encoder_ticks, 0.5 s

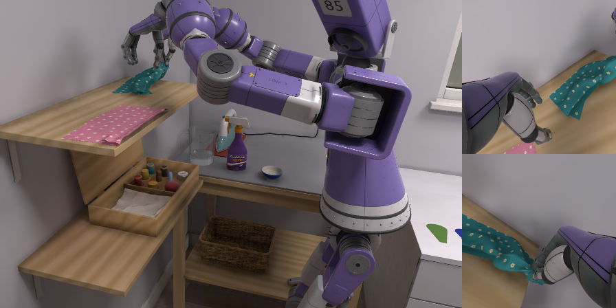R joints 99 32 -56 74 52 -85 32, 629 -189 438, 15 0 -99, 99 -1 15, 0, tips 12 38 125, 21 49 125, 5 51 126, -13 47 122. L joints 105 13 -55 70 50 -99 43, 584 40 477, 7 0 -100, -100 0 -7, 50, tips 15 -14 125, 21 -79 125, 4 -79 125, -13 -80 121. Torso joints 534. Base. Camera 98 1045 676, 20 -90 -40, -97 -24 6
3170,2407,1415,2886,2643,1080,2417,0,12,38,125,21,49,125,5,51,126,-13,47,122,3243,2193,1417,2845,2612,923,2542,50,15,-14,125,21,-79,125,4,-79,125,-13,-80,121,534,0,0,2048

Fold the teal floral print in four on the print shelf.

3164,2403,1412,2882,2653,1062,2416,0,20,77,104,19,27,114,5,39,119,-13,48,122,3243,2193,1417,2845,2612,923,2542,49,15,-15,125,21,-79,126,4,-79,125,-13,-80,121,534,0,0,2048
